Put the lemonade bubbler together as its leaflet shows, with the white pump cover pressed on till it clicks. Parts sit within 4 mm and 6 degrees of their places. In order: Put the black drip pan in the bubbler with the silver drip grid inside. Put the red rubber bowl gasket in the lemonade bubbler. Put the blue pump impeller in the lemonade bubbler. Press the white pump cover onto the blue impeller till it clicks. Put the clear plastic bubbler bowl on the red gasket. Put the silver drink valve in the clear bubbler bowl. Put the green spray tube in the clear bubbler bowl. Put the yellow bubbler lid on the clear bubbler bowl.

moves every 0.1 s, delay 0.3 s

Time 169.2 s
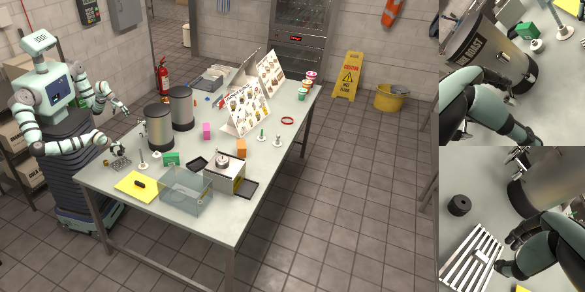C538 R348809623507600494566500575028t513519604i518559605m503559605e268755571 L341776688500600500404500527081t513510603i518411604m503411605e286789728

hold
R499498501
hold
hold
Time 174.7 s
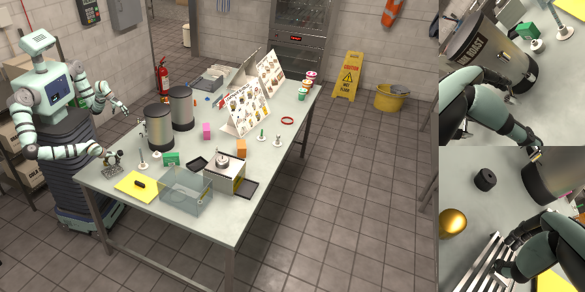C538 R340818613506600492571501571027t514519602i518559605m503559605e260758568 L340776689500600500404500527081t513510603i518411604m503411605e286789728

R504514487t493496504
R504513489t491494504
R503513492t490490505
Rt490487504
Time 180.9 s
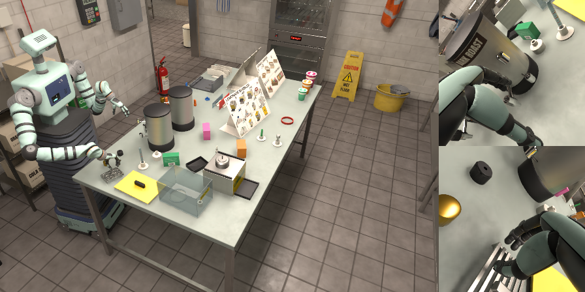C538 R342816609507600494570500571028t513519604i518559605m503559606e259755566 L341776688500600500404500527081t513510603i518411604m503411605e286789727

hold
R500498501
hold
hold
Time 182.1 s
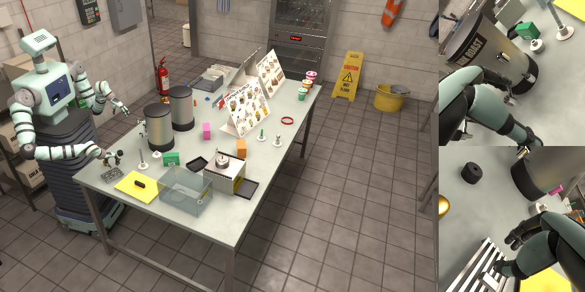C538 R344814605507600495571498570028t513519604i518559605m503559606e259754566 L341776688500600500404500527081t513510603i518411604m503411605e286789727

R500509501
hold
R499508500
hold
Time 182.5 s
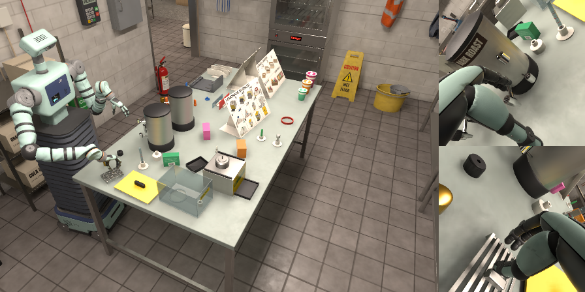C538 R344817605507600495572499570029t512518604i518559605m503559606e259756567 L340776688500600500404500528081t513510603i518411604m503411605e286789728

hold
R500511498t501501501
R501513496
R501515496t500502501
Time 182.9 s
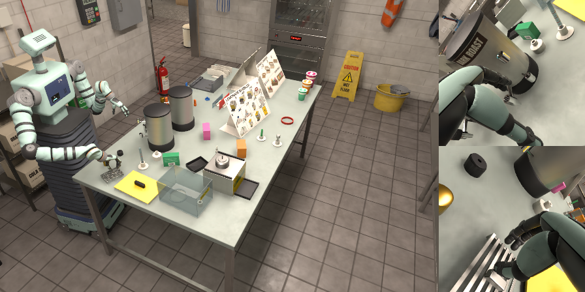C538 R344818605507600494572499570029t512518604i518559605m503559606e260756567 L340776689500600500404500527081t513510603i518411604m503411605e286789728

R501517495
R501518495
hold
Rt497499501
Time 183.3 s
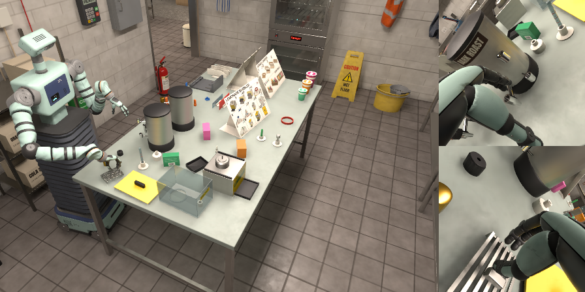C538 R344818604507600493572500570027t515520604i518559605m503559606e260756567 L340776689500600500404500528081t513510603i518411604m503411605e286789728

Rt496499502
Rt496497501i500494501m500494500
Rt497500500i500490500m500487498
Rt498514500i500489500m500487498
Rt497516500i500487497m501488497
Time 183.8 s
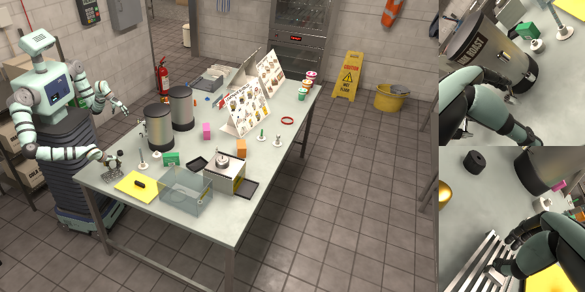C538 R344818604506600493572500570026t516521604i518559605m503559606e261756567 L340776689500600500404500527081t513510603i518411604m503411605e286789728

hold
hold
hold
hold
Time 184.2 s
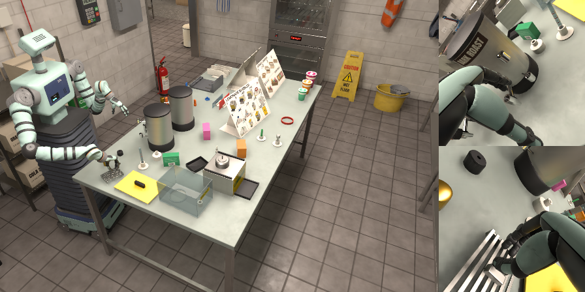C538 R344817603506600493572500570009t516524605i518546604m504545603e260755567 L339775689500600500404500528081t513510603i518411604m503411605e286789728

hold
hold
R503502498500500500500
hold
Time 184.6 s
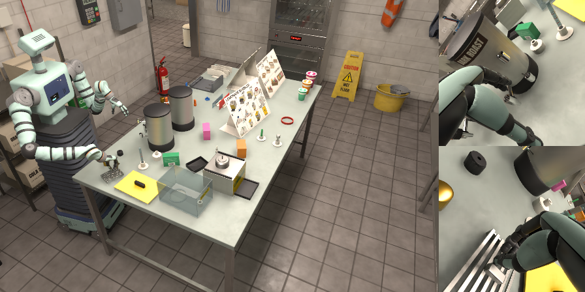C538 R344817603506600493572500570005t516525606i518542603m504543602e261755567 L339775689500600500404500528081t513510603i518411604m503411605e286789728

R504502500t499507499
R499498501501500499500
hold
Rt500503499
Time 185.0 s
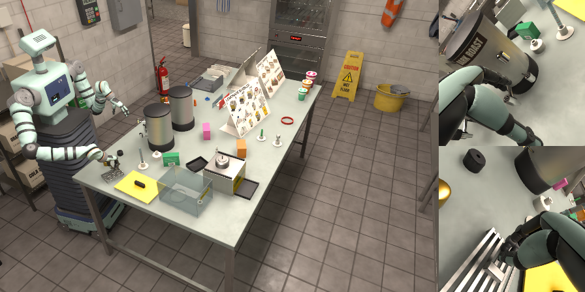C538 R346819602505600493572501570000t513534604i518543603m504543602e261755567 L342776688499600500404499527081t513510603i518411604m503411605e286789727

hold
R501499501
hold
hold
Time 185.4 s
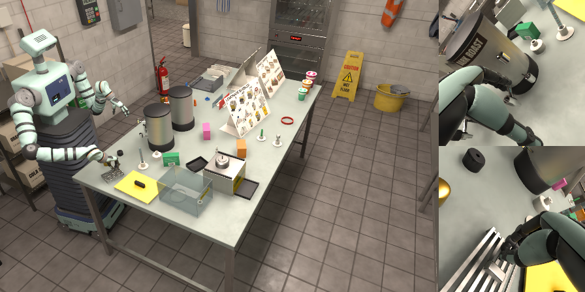C538 R345818603505600494572501570000t513535605i518543603m504543602e260755567 L340776688500600500404500527081t513510603i518411604m503411605e285789727

hold
hold
hold
hold
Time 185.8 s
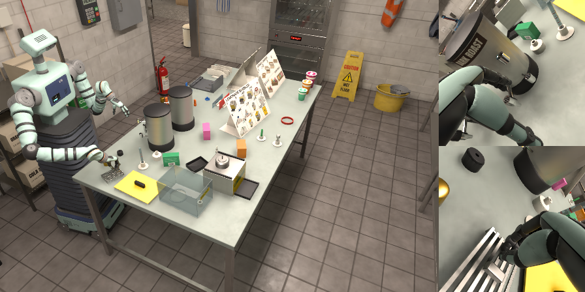C538 R345818602505600494572501570000t513535605i518543603m504543602e260755567 L341776688500600500404500527081t513510603i518411604m503411605e286789727

hold
hold
hold
hold
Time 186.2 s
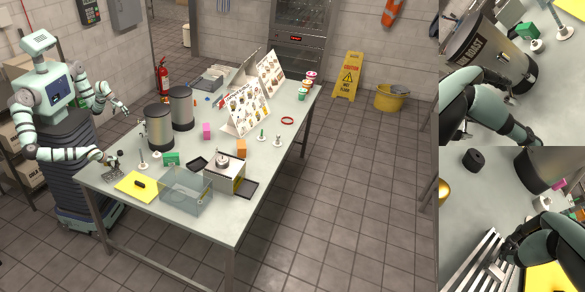C538 R345818603505600494572501570000t513535605i518543603m504543602e260755567 L341776688500600500404500528081t513510603i518411604m503411605e286789727

R499492500t500492500i500508502m499509503
R499485498t500487500i501514502m499515503
R496485494t500485500i500515502m499516502
R493488490
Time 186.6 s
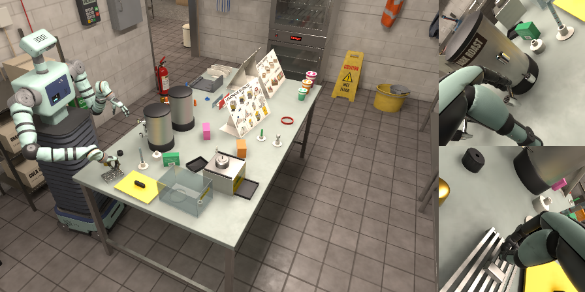C538 R345817602505600494572501570000t513534605i518544604m504544603e260755566 L341776688500600500404500527081t513510603i518411604m503411605e286789727

R492493489i499505500
R493497491500501500500
R496498496
hold
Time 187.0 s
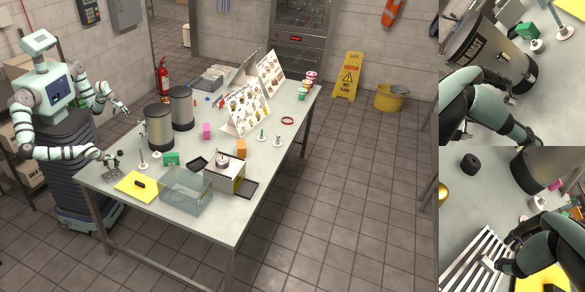C538 R343812598505600494572501570027t513520605i518559606m503559605e257751563 L341776688500600500404500528081t513510603i518411604m503411605e286789727

R499499501
hold
R499499501
R499504501
R499509502
R498511502
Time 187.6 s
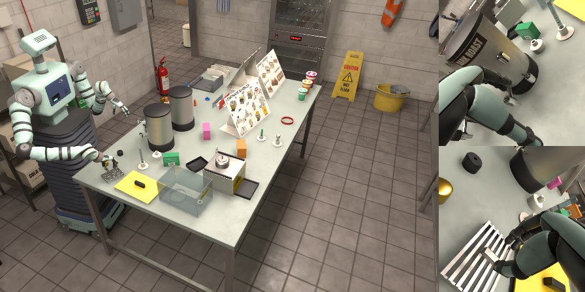C538 R342812597505600494572501569028t513519605i518560605m503560605e256751563 L341776688500600500404500527081t513510603i518411604m503411605e286789727

R498511503
R499510502
R499509501
R499505502
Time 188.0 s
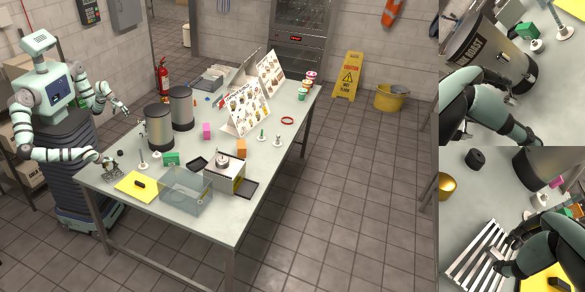C538 R341817597505600494572501569028t513519605i518560605m503560605e256754564 L341776688500600500404500528081t513510603i518411604m503411605e286789727

hold
hold
hold
Rt501513500i501491501m500490501
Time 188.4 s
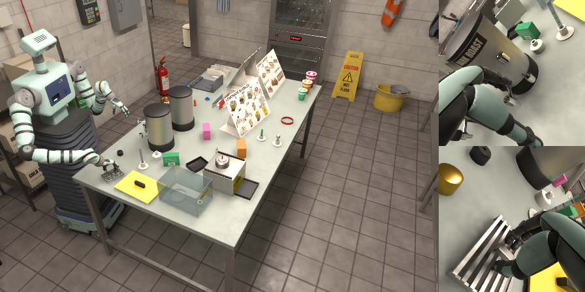C538 R341820597505600494572501569028t513519605i518560605m503560605e256755565 L341776688500600500404500528081t513510603i518411604m503411605e286789727

Rt501517499i501489500m500488499
Ri500488499m500487498
Rt501510499i499485496m501489497
Rt501513496i498484494m501486494
Rt502519494i498483493
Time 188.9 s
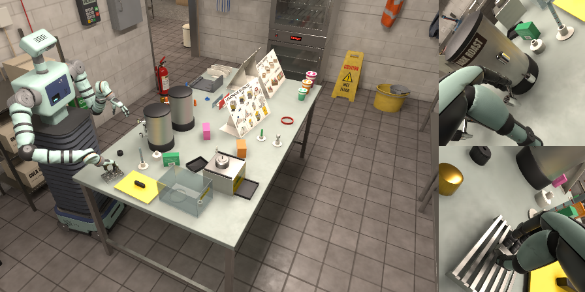C538 R341820597505600494572501569009t514530605i518551606m503551605e256755565 L341776688500600500404500527081t513510603i518411604m503411605e286789727

Rt502526490i499482491
Rt502530488i500482491m501489495
Rt502531487
Rt502532486
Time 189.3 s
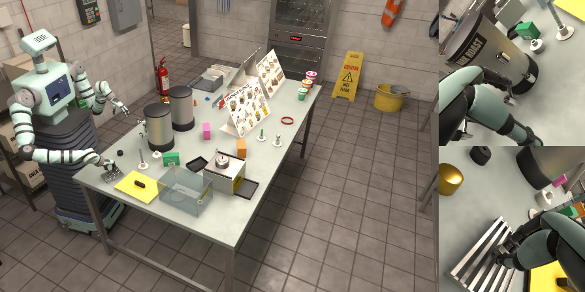C538 R341820597505600494572501569006t513528606i515547605m503547605e256755565 L341776688500600500404500527081t513510603i518411604m503411605e286789727

hold
hold
Le507499509
Le518497523
Le527493533
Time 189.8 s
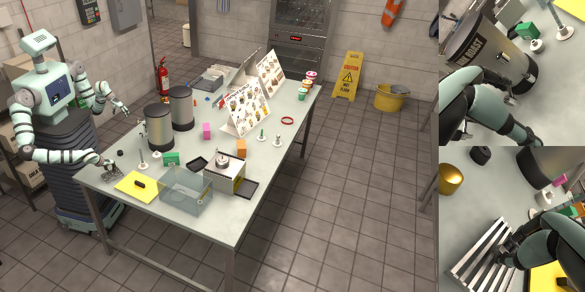C538 R341820597505600493573501569006t513529606i516547605m504547605e256755565 L341776688500600500404500528081t513510603i518411604m503411605e286789727

Le532488537
Le535482539
Le538475541
Le539467540
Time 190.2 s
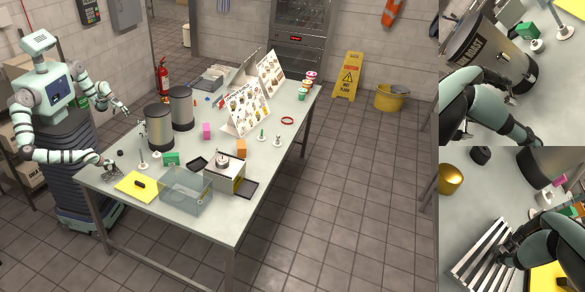C538 R341820597505600493573501569006t513529606i516547605m504547605e256755565 L341776688500600501404500527081t513510603i518411604m503411605e296786740

Le539460538
Le538454533
R499496501 L500497502499501501500e531455528
R499486501 L501491509499503501500e516468524
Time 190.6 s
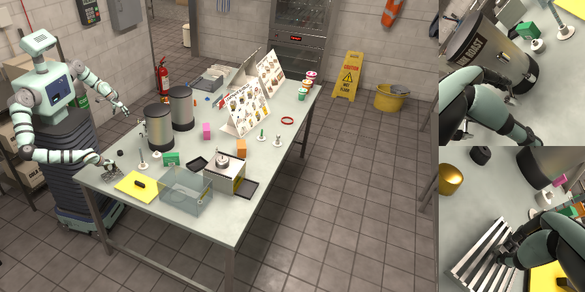C538 R341820597505600493572501569006t513529606i516547605m504547605e256755565 L341776688501600501404500527081t513510603i518411604m503410605e313772757

R499474500 L502484518499506501500
R495461499 L503478526500509500500
R492452499 L505474532500510500500
R488450497 L507472536500511500500
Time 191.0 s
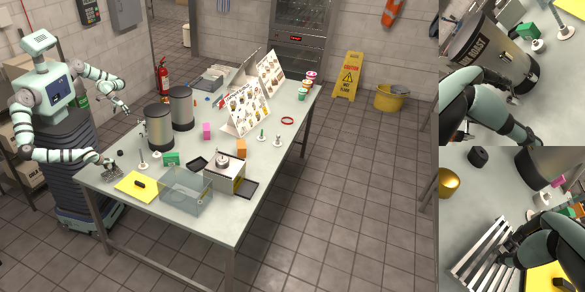C538 R341813597505600494573501569006t513529606i516547605m504547605e256752563 L342772694500600500406500533081t513510603i518411604m503410605e321758769

R485449495 L507471537500512500500e483484535
R482450494 L507470537500512500500e481481534
R480452493 L507471537500512500500
R478452492 L507471536500511500500
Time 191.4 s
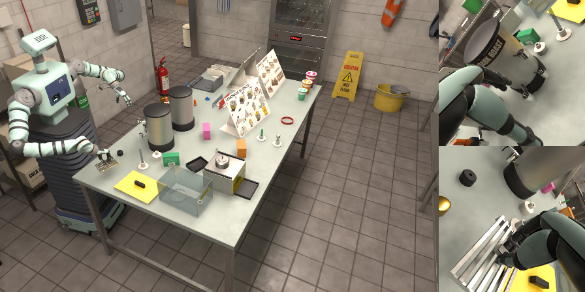C538 R337794596506600493573501569006t513529606i516547605m504547605e251740556 L345761707500600500412500548081t513510603i518411604m503410605e316749785

R477453491 L507471536500511500500e483487520
R476453491 L507472534501511500500e487491514
R476454491 L506476530501510500500e490491510
R475454490 L504482523501507500500e494493506
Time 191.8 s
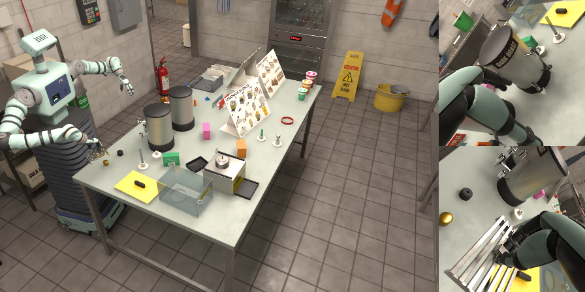C538 R327773592506600493573500569006t513529606i516547605m504547605e242725551 L349748723500600499422501563081t513510603i518411604m503410605e307741798

R475455491 L502488515501504500500
R477456491 L500494507
R479459492
R483469494 L499499500500500500500
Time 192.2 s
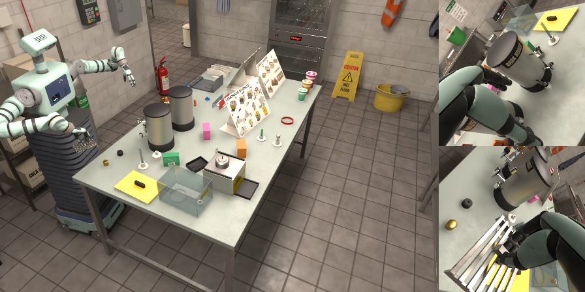C538 R315751588506600493573501569006t513529606i516547605m504547605e230708550 L351740734500600500430500572081t513510603i518411604m503410605e303739801

R489479496
R495489498
hold
R499498500
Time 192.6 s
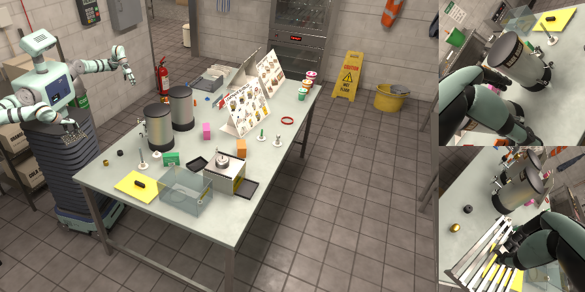C538 R309740586506600493573501569006t513529606i516547605m504547605e221696553 L351740734500600500430500572081t513510603i518411604m503410605e303739801

hold
L499498501
hold
R498498500
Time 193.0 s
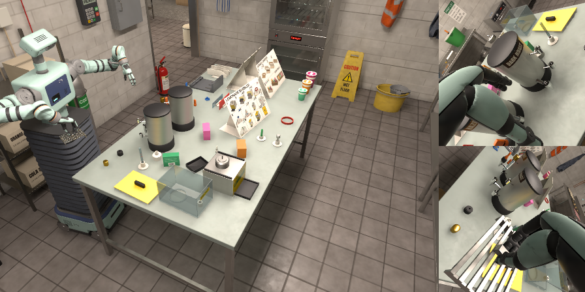C538 R309740586505600494572501569006t513529606i516547605m504547605e221696554 L351740734500600500430500572081t513510603i518411604m503410605e303739801

R498498500
R498498500
hold
hold
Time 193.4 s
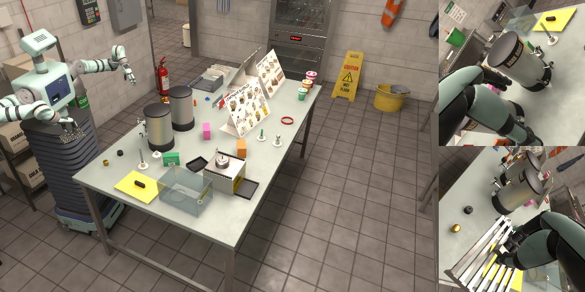C538 R309740585505600494572501569006t513529606i516547605m504547605e221696554 L351740734500600500430500572081t513510603i518411604m503410605e303738801

hold
B499497500
B497489501
B494478502
B491468503
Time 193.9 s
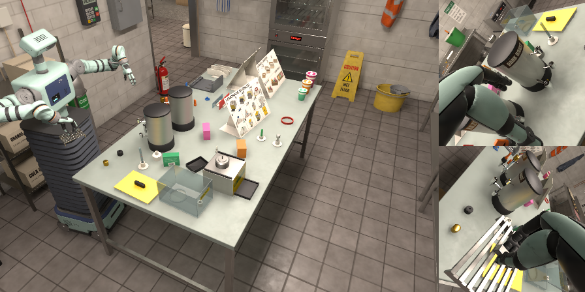C538 R309739585505600493572501569006t513529606i516547605m504547605e220695553 L351740734500600500430500572081t513510603i518411604m503410605e303738801

R494500493501500499500 B489459504
R495500494 B487451505
B485444506
B484440506
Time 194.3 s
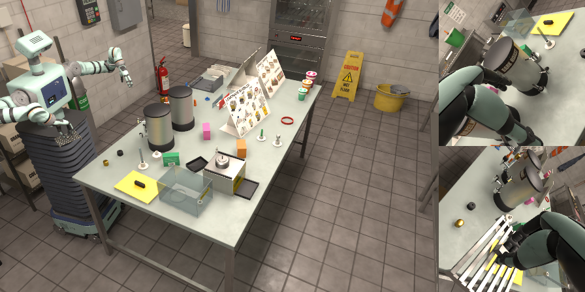C538 R303739575506600493572501570006t513529606i516547605m504547605e213694542 L344740724500600500430500571081t513510603i518411604m503410605e295738790

L499499500 B484439506
B483438506
B484440505
B485444505
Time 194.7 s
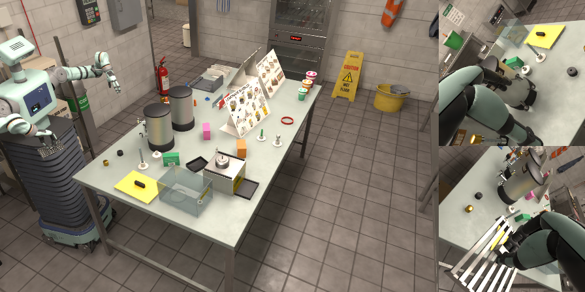C538 R289740549506600494570500571006t513529606i516547605m504547605e203695518 L327740698500600500428500570081t513510603i518411604m503410605e279739767

B486450505
B488457504
B491466503
B494476503
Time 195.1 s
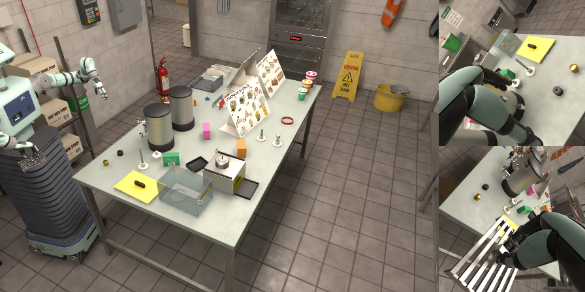C538 R279740529506600494569500572006t513529606i516547605m504547605e192695495 L315740680500600500427500569081t513510603i518411604m503410605e265739746

B496487502
B499495502
B500496506
B500492514
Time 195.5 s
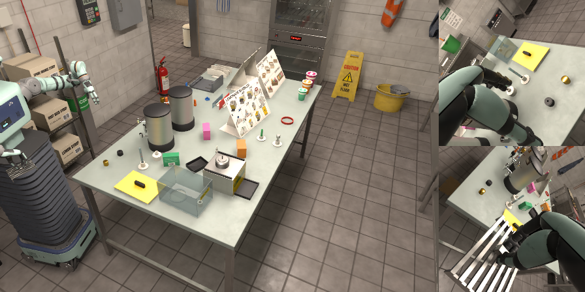C538 R274740519506600494569500573006t513529606i516547605m504547605e188696484 L309739670500600500427500568081t513510603i518411604m503410605e258739736

B500486522
B500481529
B500476537
B500471544
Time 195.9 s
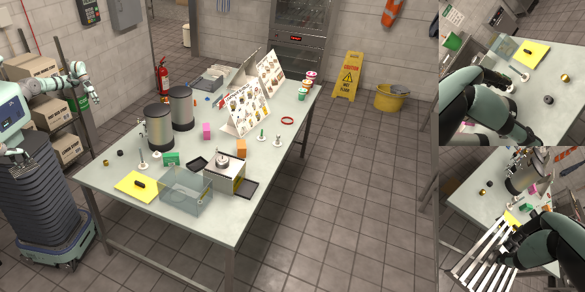C538 R278739522506600494566501575006t513529606i516547605m504547605e192695480 L307740674500600499424500565081t513510603i518411604m503410605e252738734

B501467550
B501464556
B501460562
B501457567
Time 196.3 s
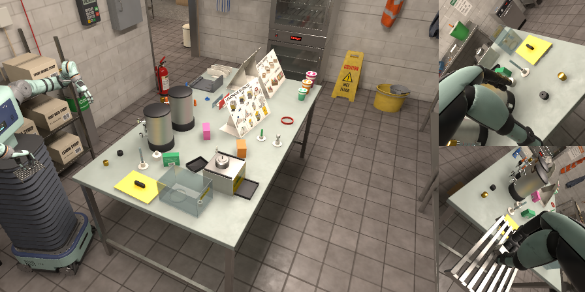C538 R287740519507600495555500583006t513529606i516547605m504547605e208695468 L295740673500600500416500554081t513510603i518411604m503410605e234739728

B502454571
B502451574
B502450577
B502449579
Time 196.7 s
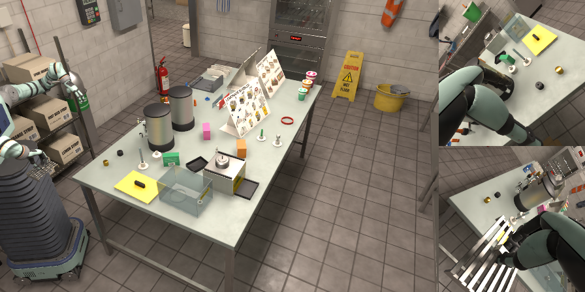C538 R304739521508600497534500594006t513529606i516547605m504547605e236695454 L276740673500600500406501533081t513510603i518411604m503410605e207739714

B502448580
B502447581
B503447580
B503448579
